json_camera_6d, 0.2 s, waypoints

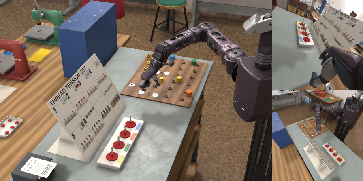R 67 -1 1838, 11 91 40, -89 27 -38, 29, tips 13 11 91, 13 68 92, 5 37 63, -8 34 56, -18 33 50. Base. Camera 1127, -2 -82 -57
{"arm": {"position": [0.067, -0.001, 1.838], "rotation": [0.451, 0.315, -0.835, -0.886, 0.270, -0.377], "gripper": 0.029, "thumb": [0.013, 0.011, 0.091], "index": [0.013, 0.068, 0.092], "middle": [0.005, 0.037, 0.063], "ring": [-0.008, 0.034, 0.056], "little": [-0.018, 0.033, 0.050]}, "base": [0.000, 0.000, 0.000]}

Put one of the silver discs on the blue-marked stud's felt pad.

{"arm": {"position": [0.087, -0.017, 1.882], "rotation": [0.482, 0.299, -0.824, -0.868, 0.294, -0.401], "gripper": 0.029, "thumb": [0.013, 0.011, 0.091], "index": [0.013, 0.068, 0.092], "middle": [0.005, 0.037, 0.062], "ring": [-0.008, 0.034, 0.055], "little": [-0.018, 0.033, 0.050]}, "base": [0.000, 0.000, 0.000]}
